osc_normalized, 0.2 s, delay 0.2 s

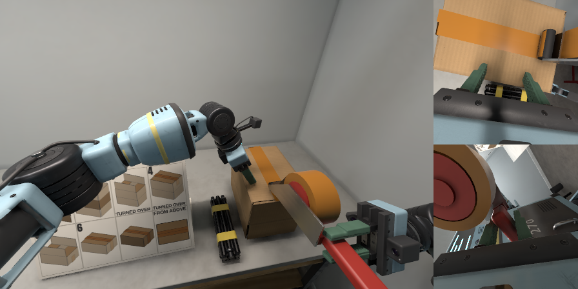R 328 -201 1054, -17 99 0, -46 -8 -88, 31. L 566 -95 1007, 9 -47 -88, -99 -14 -3, 70. Base. Head 0 34. Camera 187 0 1361, 83 0 -56, 0 -100 0

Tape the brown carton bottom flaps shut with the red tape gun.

[-0.003, 0.006, 0.101, 0.009, 0.019, 0.000, 0.99, 0.000, 0.000, 0.000, 0.000, 0.000, 0.000, -0.28, 0.000, 0.000, 0.000, 0.000, 0.000]
